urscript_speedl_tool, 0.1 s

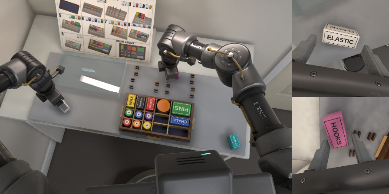R 84 1064 506, 0 100 0, 18 0 -98, 44. L -375 1032 382, 0 100 -1, 69 0 -72, 89. Base. Camera 1113, -1 93 36, 100 1 0

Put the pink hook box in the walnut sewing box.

speedl(in_tool([0.000, 0.000, 0.000, 0.00, 0.00, 0.00]), a=5) # right
rq_move(163) # right
speedl(in_tool([0.000, 0.000, 0.000, 0.00, 0.00, 0.00]), a=5) # left
rq_move(50) # left
set_base([0.000, 0.000, 0.00])
